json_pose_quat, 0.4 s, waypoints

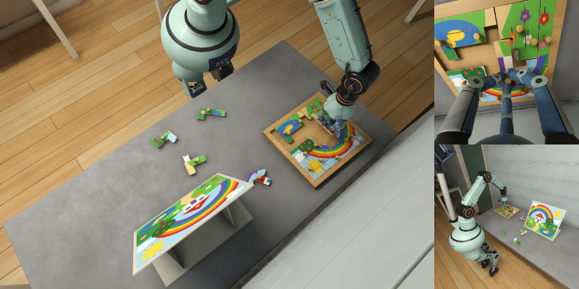R 540 75 78, 0 0 -100, 66 75 0, 7, tips 0 -10 146, 12 7 146, -10 6 147. Base. Camera 679 -517 932, -34 25 -91, 63 78 -2
{"arm": {"position": [0.540, 0.075, 0.078], "rotation": [0.003, -0.351, -0.937, -0.002], "gripper": 0.007, "thumb": [0.000, -0.010, 0.146], "index": [0.012, 0.007, 0.146], "middle": [-0.010, 0.006, 0.147]}, "base": [0.000, 0.000, 0.000]}

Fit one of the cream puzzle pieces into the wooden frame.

{"arm": {"position": [0.543, 0.082, 0.051], "rotation": [0.000, -0.336, -0.942, -0.001], "gripper": 0.000, "thumb": [0.000, -0.004, 0.144], "index": [0.004, 0.002, 0.143], "middle": [-0.003, 0.003, 0.143]}}
